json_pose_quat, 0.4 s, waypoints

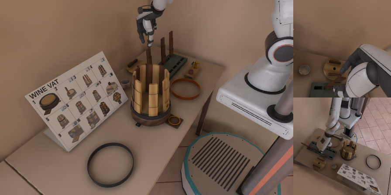R 628 198 1043, -6 0 -100, 98 -21 -6, 22, tips 21 36 177, 22 96 178, 9 62 106, -14 57 94, -30 55 85. Camera -69 865 1533, 53 -51 -68, -69 -72 0
{"arm": {"position": [0.628, 0.198, 1.043], "rotation": [0.021, -0.777, -0.629, 0.023], "gripper": 0.022, "thumb": [0.021, 0.036, 0.177], "index": [0.022, 0.096, 0.178], "middle": [0.009, 0.062, 0.106], "ring": [-0.014, 0.057, 0.094], "little": [-0.030, 0.055, 0.085]}}

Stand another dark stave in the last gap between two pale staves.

{"arm": {"position": [0.653, 0.164, 1.033], "rotation": [0.022, -0.671, -0.740, 0.022], "index": [0.021, 0.097, 0.178], "middle": [0.008, 0.062, 0.105]}}
